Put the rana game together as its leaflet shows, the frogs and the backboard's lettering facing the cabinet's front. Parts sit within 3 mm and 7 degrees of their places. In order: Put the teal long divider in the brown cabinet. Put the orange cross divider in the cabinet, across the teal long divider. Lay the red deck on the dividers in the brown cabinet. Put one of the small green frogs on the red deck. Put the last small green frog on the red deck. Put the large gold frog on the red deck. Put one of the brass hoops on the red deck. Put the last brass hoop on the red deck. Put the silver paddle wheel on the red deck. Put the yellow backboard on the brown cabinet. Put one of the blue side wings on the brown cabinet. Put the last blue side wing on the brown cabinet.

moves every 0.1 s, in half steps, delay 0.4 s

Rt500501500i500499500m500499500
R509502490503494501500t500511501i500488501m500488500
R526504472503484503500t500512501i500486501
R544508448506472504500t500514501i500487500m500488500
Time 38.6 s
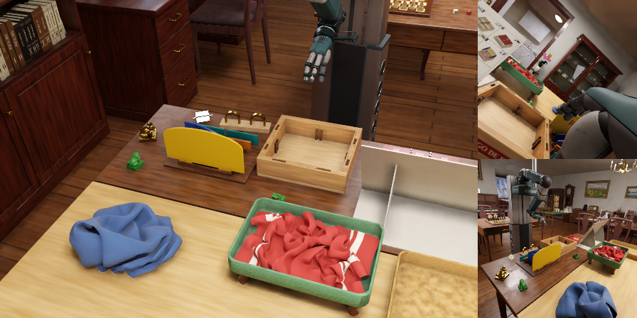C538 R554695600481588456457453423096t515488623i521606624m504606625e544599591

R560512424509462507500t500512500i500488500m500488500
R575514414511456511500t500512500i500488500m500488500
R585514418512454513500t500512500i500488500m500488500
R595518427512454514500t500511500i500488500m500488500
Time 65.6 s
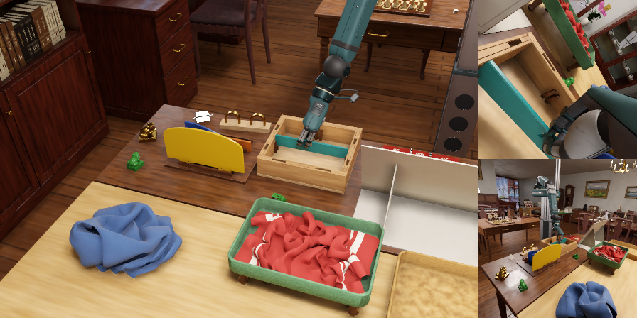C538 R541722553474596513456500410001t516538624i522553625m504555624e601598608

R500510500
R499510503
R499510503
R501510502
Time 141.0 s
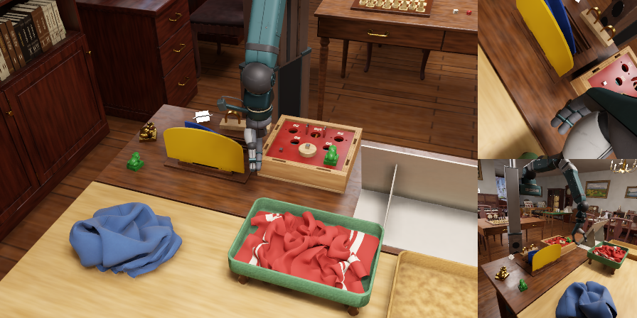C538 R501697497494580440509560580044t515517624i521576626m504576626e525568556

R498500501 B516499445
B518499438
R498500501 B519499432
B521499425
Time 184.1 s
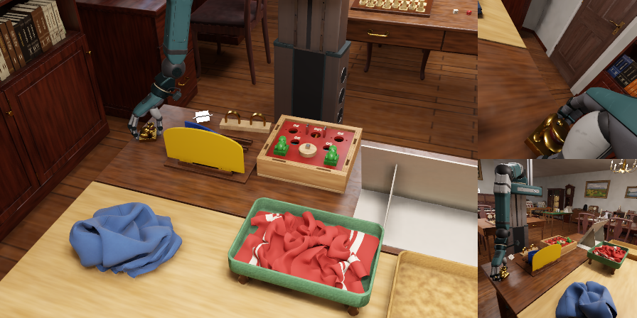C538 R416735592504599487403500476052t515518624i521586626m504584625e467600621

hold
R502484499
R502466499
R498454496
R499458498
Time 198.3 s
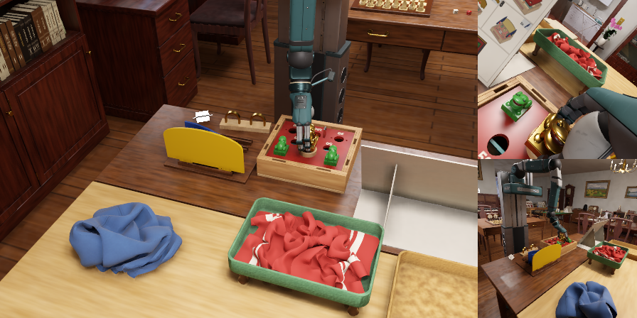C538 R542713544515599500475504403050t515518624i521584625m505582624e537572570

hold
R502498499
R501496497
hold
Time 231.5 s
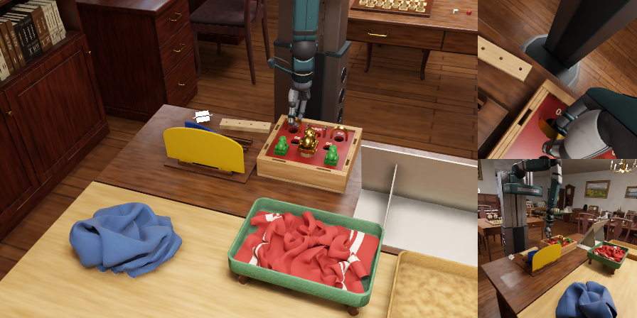C538 R532713569471579446538561569003t515538625i521556626m504556625e540566570

hold
hold
R498504501
R498508501
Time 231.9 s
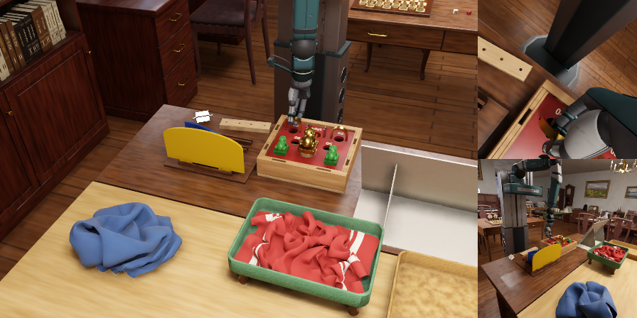C538 R532712569471579446538561569002t515538625i521555625m504555625e540565571

R498510501
R501508502
R501510502
R501510502498500501500
R500510500i499499501
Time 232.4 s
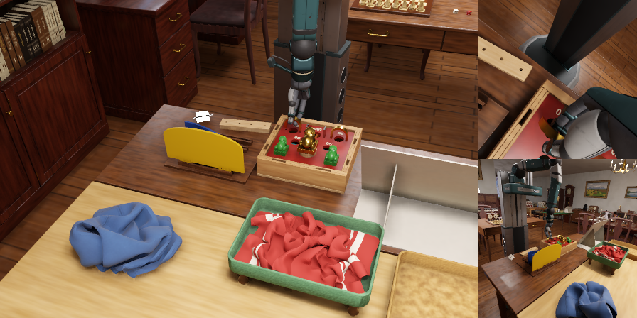C538 R532713569471579446538561569002t515538625i521555625m504555625e539565571

R500510500
R500510500i499500500
R500510500i500500499
R500506500
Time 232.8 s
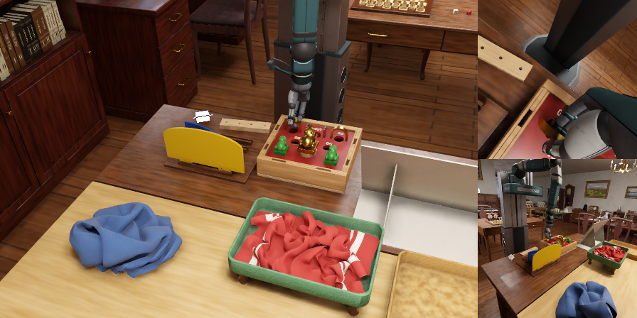C538 R532715570471579446538562569002t515538625i521555625m504555625e539568570

hold
R500500500
hold
Rt500494500i500506500m500506500
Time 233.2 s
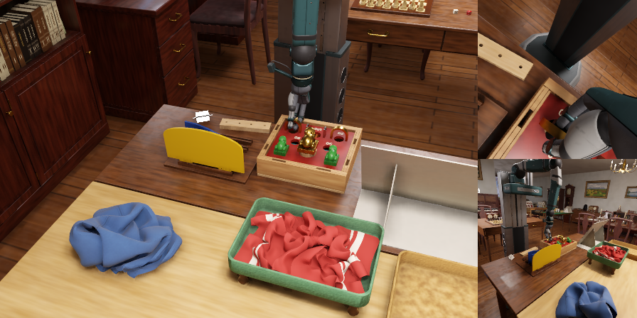C538 R532717570471579445538562569002t515538625i520555625m504555625e539570570

R500498500t500482500i500518501m500513500
R500496500t500476500i500524501m500519500
R500494500m500515500
R500494500m500513500
R501496502
R500498504t500499500
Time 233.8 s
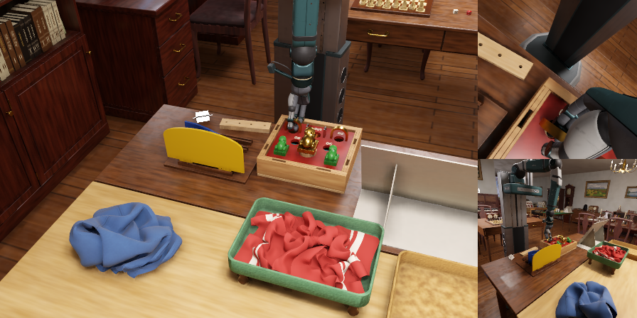C538 R532717570471579445538562569015t515532625i521562625m504561625e540570570

R500496506
R502488506
R503466501
R500444500
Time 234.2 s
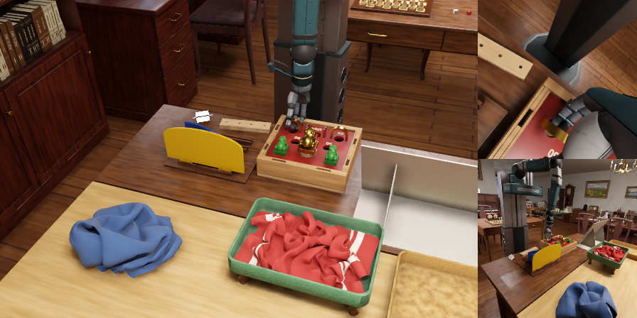C538 R532716569471579445538562569051t515514625i521580626m504579625e540569570

R500438500
R500446500
R499468498
hold
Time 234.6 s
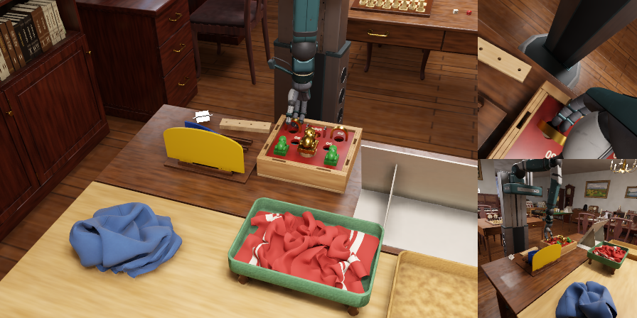C538 R533713570471579445538562569052t515513625i521580626m504580625e540566570

hold
hold
R491498506500516500500t500507500i500493500m500494500
R483496511500538500500t500513500i500487500m500488500
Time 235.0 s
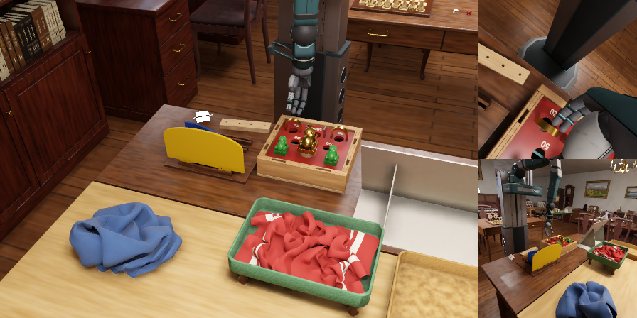C538 R533702570471579445538562569052t515513625i521580626m504580625e540555573

R474494515499562498500t500512500i500487499m500488500
R466494518499580498500t500504500m500495500
R461494520499592498500t500504500m500496500
R458494524501596497500t500503499i500497500m500498500
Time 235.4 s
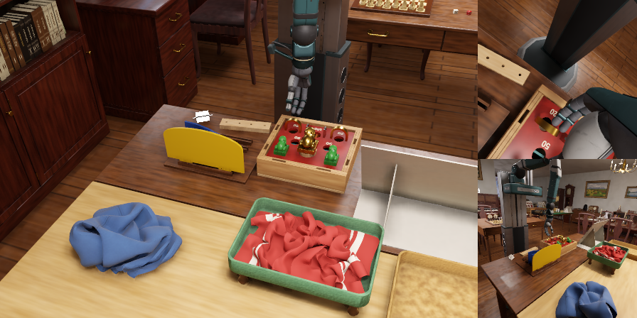C538 R532702571469579447541562567049t515515625i521579626m504579625e540555573

R453500523501600497500t501513497i500492498m500495499
R451506522501602497500t500505499i500498500m500498500
R449512523499604498500t500498501i500503501
R447518524499606498500m500501500
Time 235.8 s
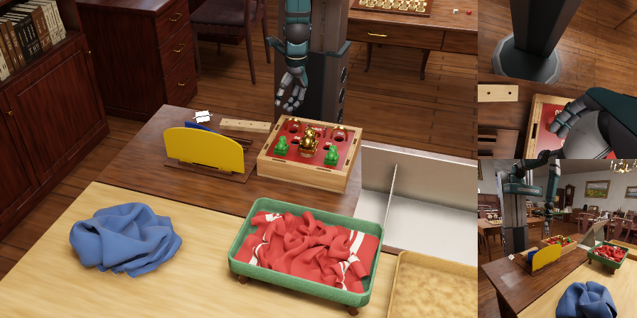C538 R525701575447579469570561537027t515525625i521566625m504568625e534553574

R447520524499608498500
R447520524499610498500
R447516524499610498500
R444514527499610498500
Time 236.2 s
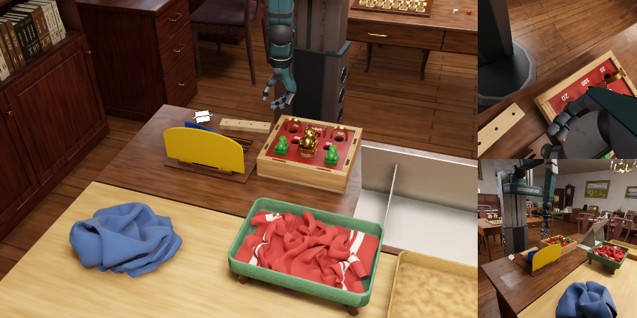C538 R515702581441580512577560481018t515531624i521563625m504565625e522554576

R441514530499612498500
R441514535499614498500
R443512534499614498500
R443512536499612498500
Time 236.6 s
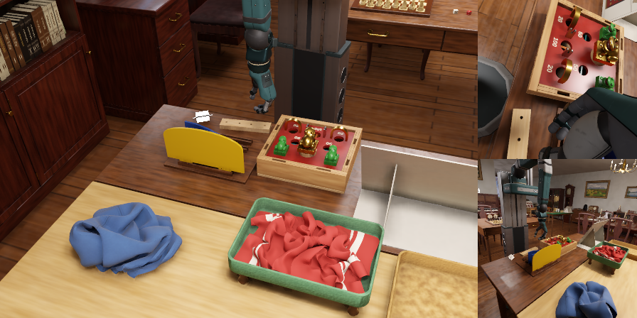C538 R505706588467580550542560432023t515528625i521565626m504566625e507558580

R444514538500612500500
R444516538500612500500
R445516535500610500500
R447518534500608500500
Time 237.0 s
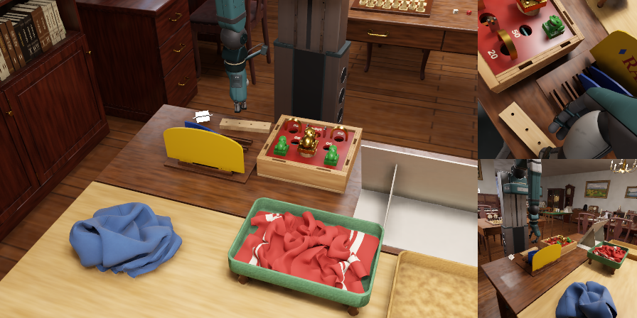C538 R495709595514580558480559422023t515528625i521565626m504566625e490561590

R450516536498608501500
R449514540498608501500
R452514541500604500500
R454514540500602500500
